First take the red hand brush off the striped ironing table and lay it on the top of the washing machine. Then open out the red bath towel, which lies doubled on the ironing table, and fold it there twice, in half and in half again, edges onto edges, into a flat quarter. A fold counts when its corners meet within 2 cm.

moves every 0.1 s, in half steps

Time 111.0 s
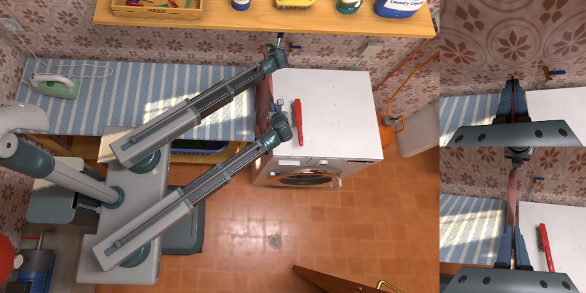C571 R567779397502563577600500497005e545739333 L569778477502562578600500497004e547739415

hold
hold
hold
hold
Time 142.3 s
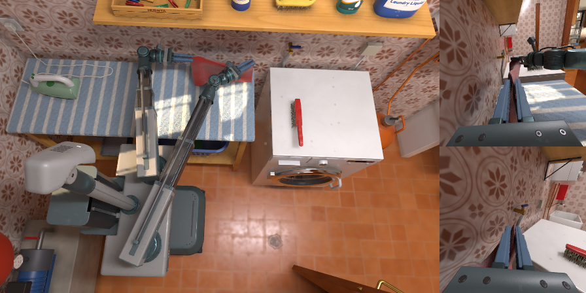C571 R552801471582507556557500418009e491796412 L474800473600506497497500400010e413796450

hold
hold
hold
hold
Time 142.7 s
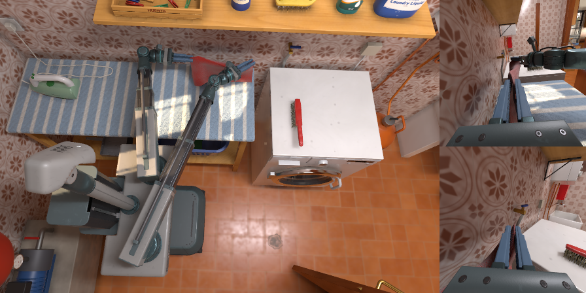C571 R552801471582507556557500418009e491796412 L474800473600506497497500400010e413796450

hold
hold
hold
R503506479497502503500 L495506480500500504500
R501518460495506509500 L490516460500500509500
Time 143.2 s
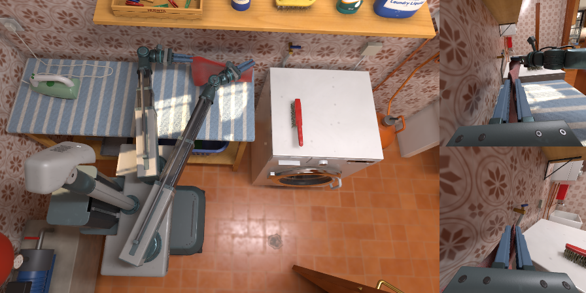C571 R551801470582508556556500417009e491796411 L473801472600507497497500400010e413796449

R498530435492512512500 L488526437500500513500
R498538419490516516500 L489532419497502517500
R497542409491522518500 L491534409495506518500
R500544405492526521500 L494534406491508519500
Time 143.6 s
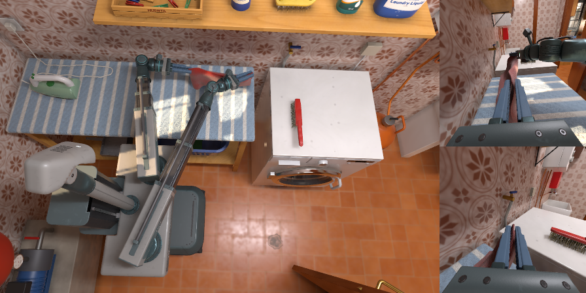C571 R550808457585518549549500413009e487796402 L472806459599515495496498400010e413796436

R499550408494526525500 L495540408488512521500
R501556411496526529500 L496548411488514526500
R501562416498524534500 L497558418487516533500
R499566421502520539500 L497564422488516536500
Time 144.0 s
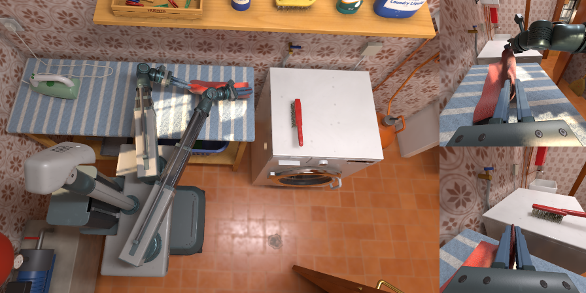C571 R550821437587539531531505405009e486796394 L471817439593533484487487402010e415796425

R499568426508516540500 L499568426490518540500
R499566428511514543500 L499572428490518544500
R500564434514510544500 L497572433492516545500
R500560438514508544500 L497568437496516544500
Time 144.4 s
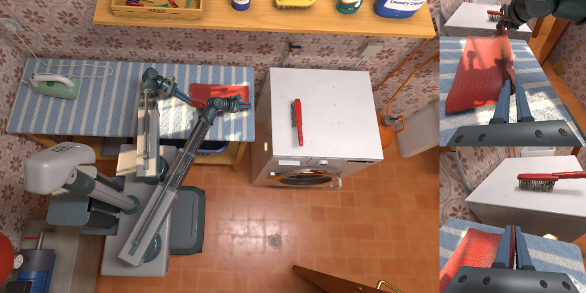C571 R550835422574561527518520404009e492796383 L470832424576558471481476405009e423796418

R498548444514508540500 L498558444499514540500
R498536453513506532500 L498544453498510534500
R498520461507502521500 L498526461498508523500
R498508468505500511500 L498510468495506513500
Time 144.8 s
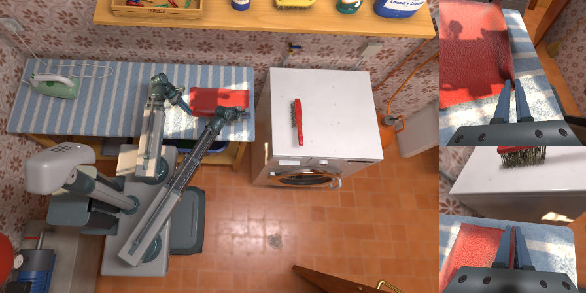C571 R549843412559575530508531405008e499796372 L470842414558574465481470407009e432796412

R500500480 L500502480494504507500
L500498491
hold
hold
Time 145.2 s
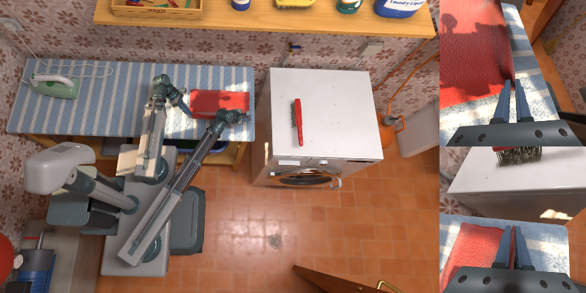C571 R549843410558575531508532406008e500796369 L470843412555575462480468408009e433796411

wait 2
R498486505500500491500 L503486505500500491500
R498474514501502482500 L504472514501500479500
R497456526500502471500 L506456526505500467500
R498442534500502462500 L505444535509498458500
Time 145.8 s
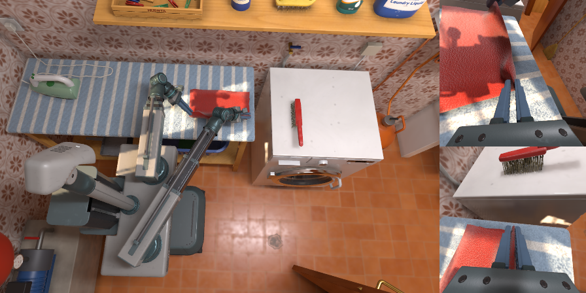C571 R549839413567568530511531405008e495796372 L471839415564567463476472407009e430796413

R499432540501500460500 L504436542512494455500
R500430547504500461500 L503434545513490457500
R499430551507496464500 L503434549514486458500
R501430555508494465500 L500430553516484459500
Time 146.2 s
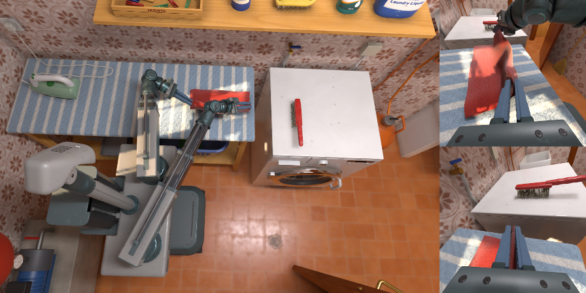C571 R549825422583547531519528406008e487796380 L472826425584547473476488404008e421796417

R501428559508492465500 L501428559519482460500
R502428565509492467500 L502426565519482460500
R501430572509488467500 L501426572520484462500
R501430579508486470500 L502428581522486466500
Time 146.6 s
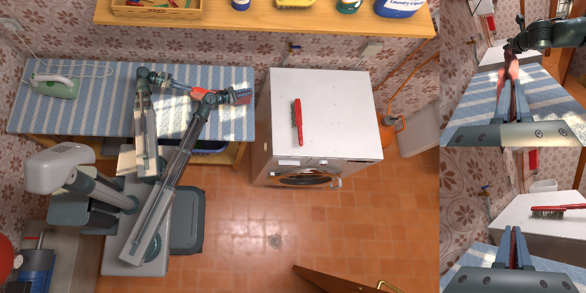C571 R550811437589524538532527409008e484796390 L472811439596524489487507401008e415796421

R501440583508484474500 L502438585520488471500
R502450590508484479500 L501448588519492478500
R503462591507482486500 L502462590517496483500
R503474591505480491500 L503474591515498489500
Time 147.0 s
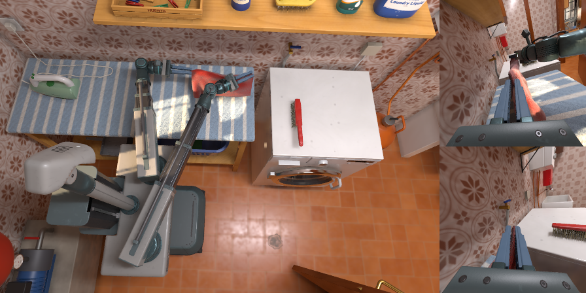C571 R550802453587510548544526414008e487796402 L472802455600509496495520402008e413796435

R502486581502482495500 L503486582
R503492567501486497500 L502492570504500498500
R501494550500490500500 L499494551
R501496535500492500500 L501496535
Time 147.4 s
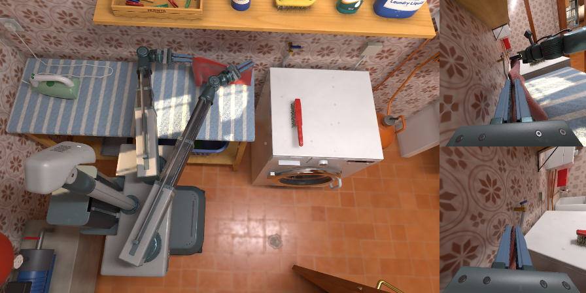C571 R551801470582507557554526420008e491796411 L473801473600506497495525403008e413796451

R499494518 L499496518
hold
L498494496
hold
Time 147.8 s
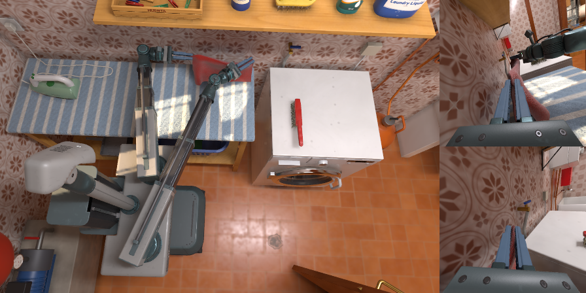C571 R551801474580507559556526421008e491796413 L473801476600506497495525403008e413796453

hold
hold
hold
hold
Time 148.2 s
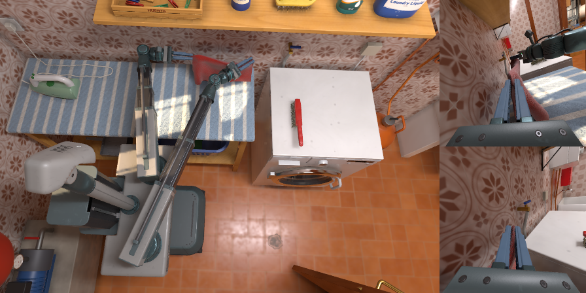C571 R551801474580507559556526421008e491796413 L473801476600506497495525403008e413796453

hold
L499494498
R499494498501498497500
hold
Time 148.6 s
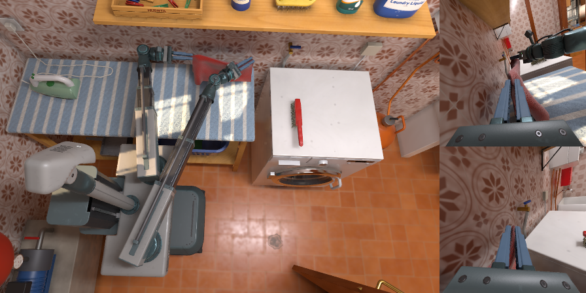C571 R551801474580507559556526421008e491796413 L473801476600506497495525403008e413796453

hold
hold
hold
hold
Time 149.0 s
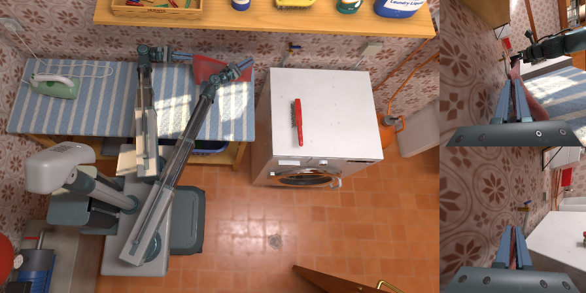C571 R551800474580506560556526422008e492796413 L473801476600506497495525403008e413796453

hold
hold
hold
hold
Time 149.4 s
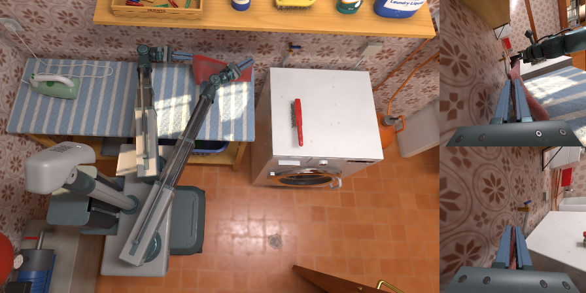C571 R551800474580506560556526422008e492796413 L473801476600506497495525403008e413796453

hold
hold
hold
hold
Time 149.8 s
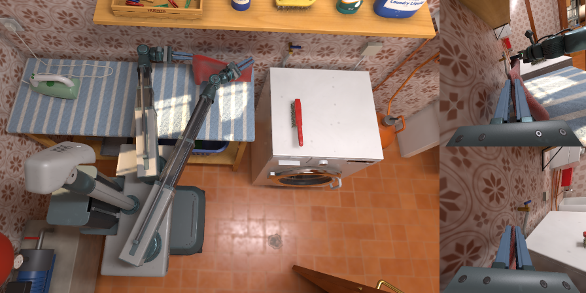C571 R551800474580506560556526422008e492796413 L473801476600506497495525403008e413796453

hold
R501506482497502503500 L499504483502500504500
R498516463494506507500 L497514464502500508500
R499520441493512510500 L496520440501500511500
R496522425493514510500 L498522424501500513500
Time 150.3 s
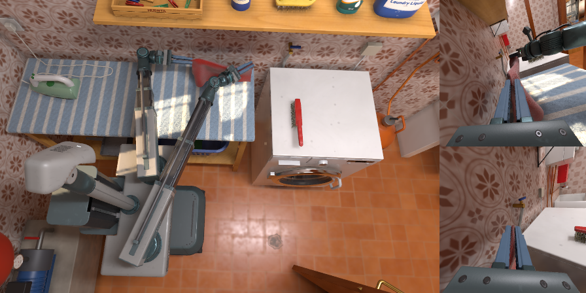C571 R551803469582511557553525419008e490796409 L473803471599510497494526403008e413796447

R496520416493516510500 L498520415501500511500
R498516415495518509500 L498516415500502509500
R500514425496516506500 L499512426501504506500
R498510435498514505500 L499510436501506506500
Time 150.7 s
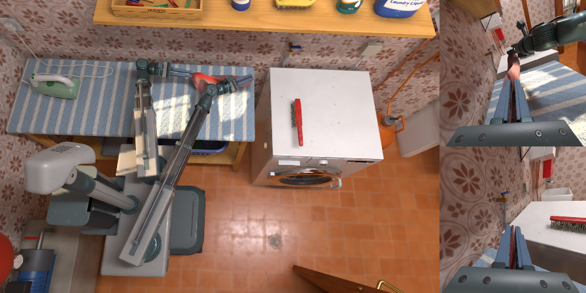C571 R550808450587519546541525412008e486796398 L472808453598518496491525404008e414796430

R499506450499512503500 L497506451
R499502465499508503500 L497504464501502502500
R500500480 L500500480501502502500
hold
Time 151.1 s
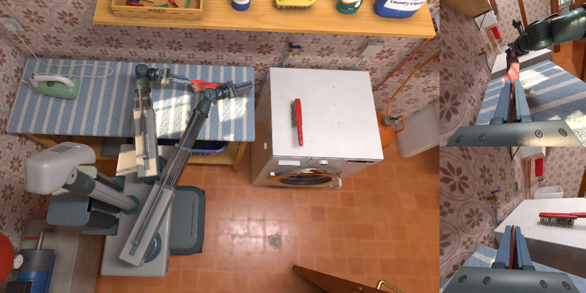C571 R550810443589521541536525410008e485796393 L472810445598521494489525404008e414796424

R501496497500502500500 L499496498
hold
hold
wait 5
R500488509509502500500 L502486508509500496500
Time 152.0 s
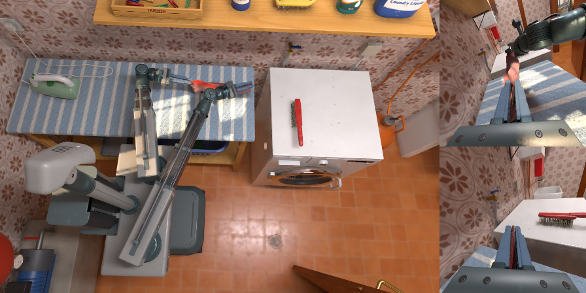C571 R550810442589521540535525410008e485796394 L472810445598521494488525404008e414796424

R501478522520502500500 L500476520522502490500
R501468535532500503500 L502468532535502486500
R501464539542500505500 L501464539543502484500
R500468542545498508500 L501466541548504484500
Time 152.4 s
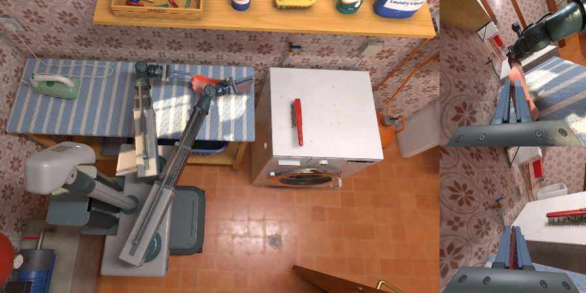C571 R550805449589513543534544417008e485796398 L472804451599513496490547412008e413796429

R501474544544496510500 L500474542551504487500
R501480541544494515500 L500480542552504489500
R501484541543494517500 L501484544551504492500
R502488547542492520500 L502488547553502495500
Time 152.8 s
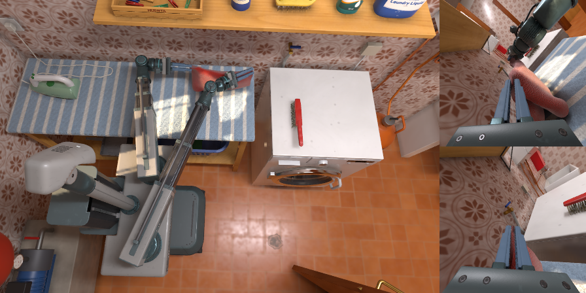C571 R550801457587508549531568434008e487796404 L472801460600507497492573432008e413796438

R502490552540492524500 L501490550551502496500
R500494548534490522500 L500492548546502499500
R500494542529490520500 L501496544539502499500
R502496532523492516500 L502496532530502499500
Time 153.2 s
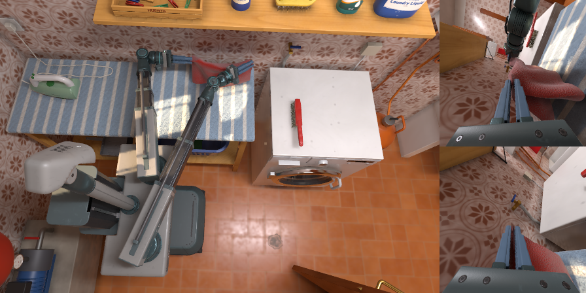C571 R550801468583507556522587457008e490796410 L473800470600506497493592462008e413796449

R502496523516496510500 L499496522522502499500
R499494512509498505500 L499496512511500499500
hold
hold
